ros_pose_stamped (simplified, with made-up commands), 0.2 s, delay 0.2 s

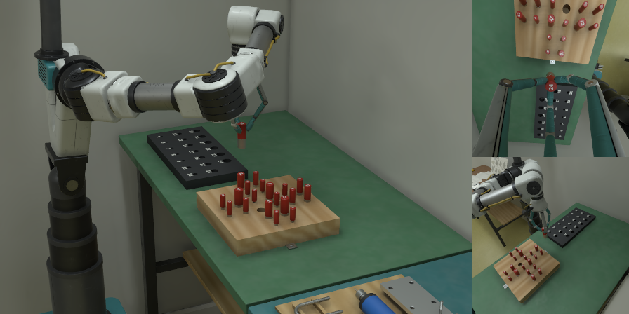R 445 -223 1057, -1 0 -100, -91 42 1, 18, tips 0 -14 198, 14 8 199, -14 8 199. Base. Camera -356 -1986 1819, 37 84 -40, 91 -41 0
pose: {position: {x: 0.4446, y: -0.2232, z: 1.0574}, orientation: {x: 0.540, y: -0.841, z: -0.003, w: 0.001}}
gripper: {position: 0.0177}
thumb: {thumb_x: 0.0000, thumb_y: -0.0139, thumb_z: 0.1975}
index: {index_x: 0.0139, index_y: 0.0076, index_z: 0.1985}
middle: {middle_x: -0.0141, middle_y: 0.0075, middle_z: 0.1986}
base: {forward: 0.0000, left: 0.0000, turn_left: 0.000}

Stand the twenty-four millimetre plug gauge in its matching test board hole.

pose: {position: {x: 0.4249, y: -0.3367, z: 1.0574}, orientation: {x: 0.565, y: -0.825, z: -0.002, w: 0.005}}
gripper: {position: 0.0028}
thumb: {thumb_x: 0.0000, thumb_y: 0.0015, thumb_z: 0.1919}
index: {index_x: -0.0111, index_y: -0.0044, index_z: 0.1875}
middle: {middle_x: 0.0098, middle_y: -0.0054, middle_z: 0.1877}
base: {forward: 0.0000, left: 0.0001, turn_left: 0.000}
